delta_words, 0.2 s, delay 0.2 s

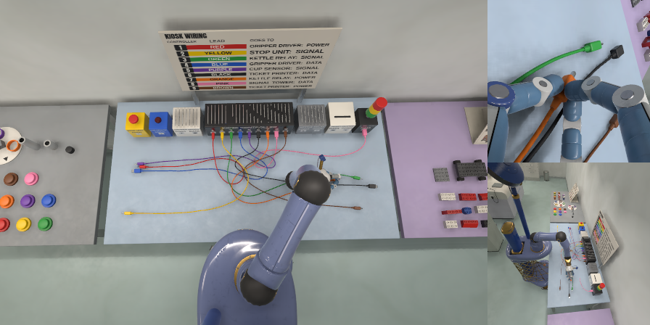R 389 1229 255, 80 59 14, 44 -41 -80, 5, tips 0 -14 145, 4 2 141, -8 9 144. Base. Camera 1264, 0 97 26, 100 0 0

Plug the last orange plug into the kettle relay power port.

R left 1 up 9 ccw 1 close 5t500507497i498499499m507492496 B500500500
